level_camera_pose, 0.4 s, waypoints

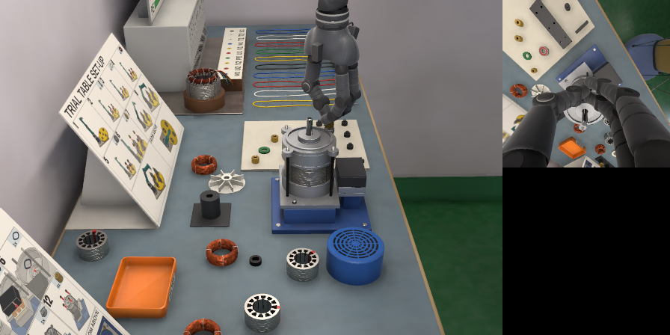R 138 530 1052, 1 100 0, 72 0 -69, 0, tips 0 -5 175, 15 6 177, -15 6 178. Base. Camera 727, -2 53 85, 100 3 0
R535633513501600500572500431000t500500500i500500500m500500500 B500500500

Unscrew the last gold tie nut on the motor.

R535634512501600500600499501000t500504499i500496498m500496498
